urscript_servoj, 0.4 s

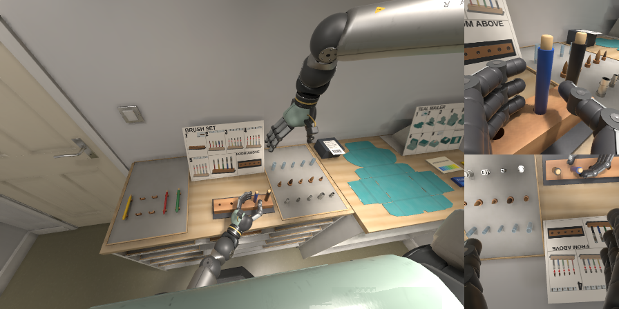R joints -39 140 45 112 -69 32 62, 494 -268 377, 0 0 -100, 0 100 0, 126, tips 0 -75 145, 23 74 147, 0 74 147, -23 74 147. L joints -20 -5 -28 89 -16 12 72, 432 -156 84, 75 -66 0, -66 -75 0, 35, tips 0 27 145, 23 -25 147, 0 -25 147, -23 -25 147. Torso joints 885. Base. Head -8 48. Camera 132 -13 750, 66 -9 -75, -14 -99 0
servoj([-0.6724, 2.4439, 0.7838, 1.9475, -1.2093, 0.5532, 1.0840]) # right
rq_move(0) # right
set_thumb([0.000, -0.075, 0.145]) # right
set_index([0.023, 0.074, 0.147]) # right
set_middle([0.000, 0.074, 0.147]) # right
set_ring([-0.023, 0.074, 0.147]) # right
servoj([-0.3505, -0.0896, -0.4918, 1.5558, -0.2808, 0.2161, 1.2591]) # left
rq_move(185) # left
set_thumb([0.000, 0.027, 0.145]) # left
set_index([0.023, -0.025, 0.147]) # left
set_middle([0.000, -0.025, 0.147]) # left
set_ring([-0.023, -0.025, 0.147]) # left
set_torso([0.885])
set_base([0.000, 0.000, 0.0000])
set_head([-0.1403, 0.8387])

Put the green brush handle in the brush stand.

servoj([-0.6733, 2.4443, 0.7830, 1.9455, -1.2090, 0.5533, 1.0824]) # right
servoj([-0.3974, -0.0584, -0.4856, 1.6122, -0.2891, 0.2180, 1.2652]) # left
